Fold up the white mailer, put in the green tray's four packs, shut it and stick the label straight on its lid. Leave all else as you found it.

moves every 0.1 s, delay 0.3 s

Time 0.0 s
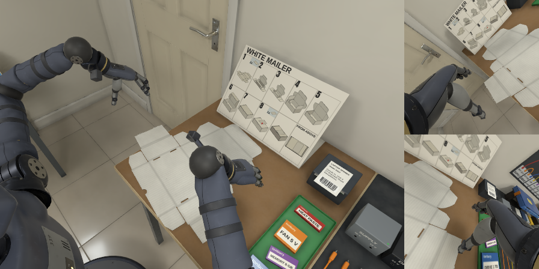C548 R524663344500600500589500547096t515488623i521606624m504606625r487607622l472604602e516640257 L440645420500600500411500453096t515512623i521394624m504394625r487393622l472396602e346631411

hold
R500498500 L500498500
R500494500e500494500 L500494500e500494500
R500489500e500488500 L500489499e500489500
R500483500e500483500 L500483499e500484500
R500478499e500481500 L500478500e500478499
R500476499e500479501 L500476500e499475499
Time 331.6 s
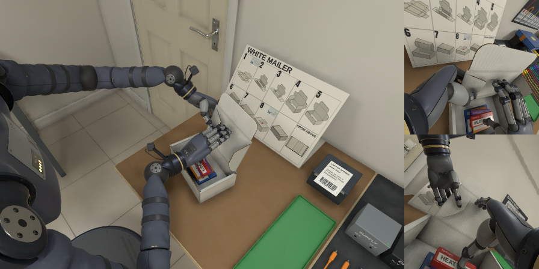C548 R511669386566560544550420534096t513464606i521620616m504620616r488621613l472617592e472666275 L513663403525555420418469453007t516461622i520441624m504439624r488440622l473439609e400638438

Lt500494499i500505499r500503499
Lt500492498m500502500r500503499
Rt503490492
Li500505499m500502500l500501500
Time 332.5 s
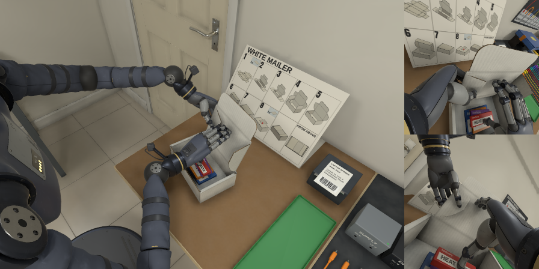C548 R511669386566560544550420534096t513465607i521620616m504620616r488621613l472617592e472666275 L513663403525555420418469453005t515461623i521442625m504441625r487442622l473442609e400638438

Rt504489491 Lt500499500
Lt500497500m500501500
Lr500502499
Lt500497499l500501500
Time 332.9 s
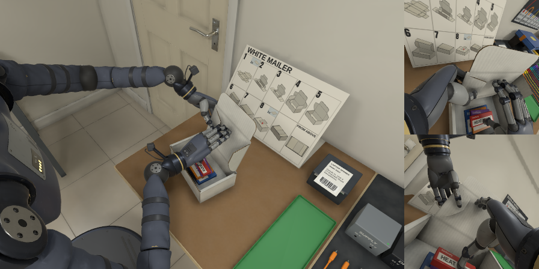C548 R511669386566560544550420534096t513465607i521620616m504620616r488621613l472617592e472666275 L513663403525554420418469453007t515463623i521442625m504440625r487442622l472442609e400638438

Lt500499500
Lr501501500
hold
Lt500499500i501500500
Rt504489491 Lt499500500i500499500m500499501
Lt501500500r500502499
hold
Lt501500500
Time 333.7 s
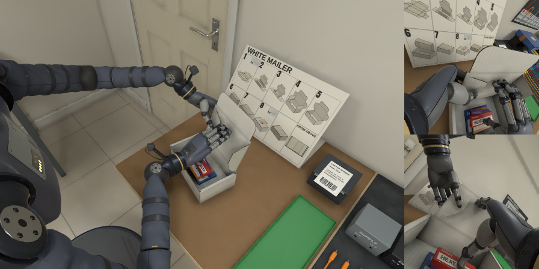C548 R511669386566560544550420534096t513465607i521620616m504620616r488621613l472617592e472666275 L513663403525555420418469453007t515464624i521442625m504441625r488442622l472443610e400638438

hold
hold
hold
Rt504489491
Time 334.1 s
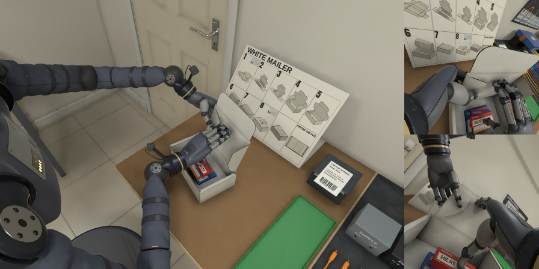C548 R511669386566560544550420534096t513465607i521620616m504620616r488621613l472617592e472666275 L513663403525555420417469453010t515465624i521441625m504440626r488443622l472443610e400638438

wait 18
Rt504489492
hold
hold
hold
hold
hold
Rt504489491
hold
hold
hold
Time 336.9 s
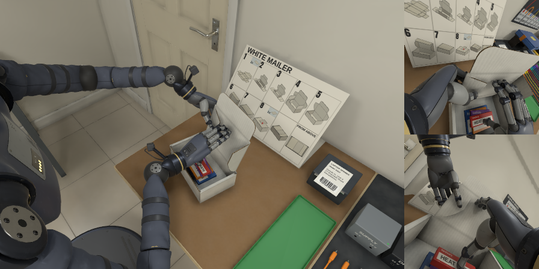C548 R511669386566561544550420534096t513465607i521620616m504620616r488621613l472617592e472666275 L513663403525555420417469453010t515465624i521441625m504440626r488443622l472443610e400638438

Rt502491492
Rt504491491
Rt502492491
Rt500492491
